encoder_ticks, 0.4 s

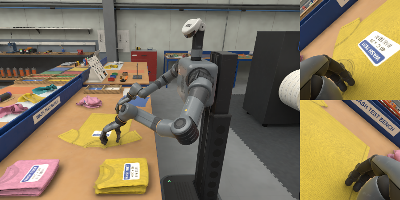R joints 17 60 -46 125 17 -70 69, 515 -202 24, 0 0 -100, 100 -8 0, 47, tips 17 15 124, 26 78 125, 6 78 125, -15 79 121. L joints 28 59 -54 119 23 -64 64, 545 169 24, 0 0 -100, -100 8 0, 47, tips 17 -15 124, 26 -78 125, 6 -79 124, -15 -79 121. Torso joints 650. Base. Camera 375 1086 606, -5 -94 -35, -100 5 1
2242,2728,1523,3466,2245,1246,2834,47,17,15,124,26,78,125,6,78,125,-15,79,121,2365,2722,1436,3404,2310,1316,2779,47,17,-15,124,26,-78,125,6,-79,124,-15,-79,121,650,0,0,2048

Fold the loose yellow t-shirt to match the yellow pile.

2238,2724,1519,3461,2236,1252,2836,47,17,15,123,26,78,125,6,79,125,-16,79,121,2361,2721,1435,3401,2305,1322,2779,47,17,-15,124,26,-78,125,6,-79,124,-16,-80,121,650,0,0,2048
